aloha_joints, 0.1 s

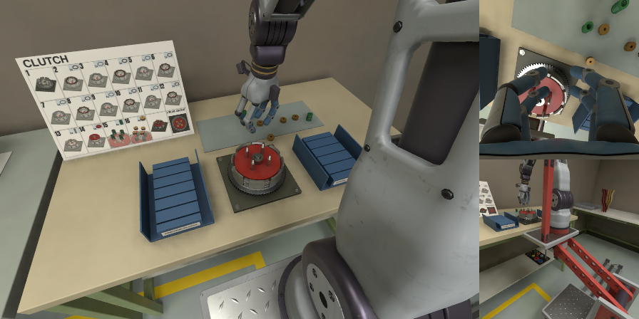R joints 5 12 125 4 38 61, 719 -31 996, 9 3 -100, 36 -93 0, 34, tips 18 -25 147, 18 25 147, -18 25 147, -18 -25 146. Torso joints 406. Base. Head -19 49. Camera 287 165 1374, 62 -21 -76, -32 -95 0
[0.096, 0.210, 2.175, 0.070, 0.670, 1.058, 0.27, 0.018, -0.025, 0.147, 0.018, 0.025, 0.147, -0.018, 0.025, 0.147, -0.018, -0.025, 0.146, 0.406, 0.000, 0.000, 0.000, -0.331, 0.857]

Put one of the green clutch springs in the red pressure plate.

[0.108, 0.298, 2.101, 0.060, 0.580, 1.269, 0.27, 0.018, -0.025, 0.147, 0.018, 0.025, 0.147, -0.018, 0.025, 0.146, -0.018, -0.025, 0.146, 0.406, 0.000, 0.000, 0.000, -0.331, 0.857]
